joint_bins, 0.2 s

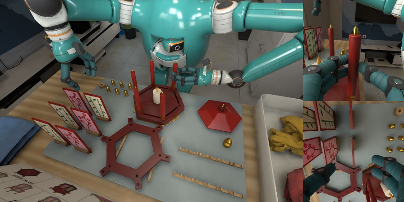R joints 126 62 -69 84 105 -106 -127, 552 -177 1020, 0 0 -100, -100 0 0, 60, tips 0 -39 145, 12 38 147, -12 38 147. L joints 111 96 -122 139 -143 -37 -68, 323 86 918, 4 -100 -6, -100 -4 1, 11, tips 0 15 145, 12 -13 146, -12 -14 146. Torso joints 369. Base. Camera 848 190 1340, -62 -27 -74, -33 94 -7

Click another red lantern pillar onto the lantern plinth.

128 128 128 128 128 128 128 122 128 128 128 128 128 128 128 128 128 127 127 128 127 128 128 127 1 128 128 128 128 128 128 128 128 128 128 128 128 128
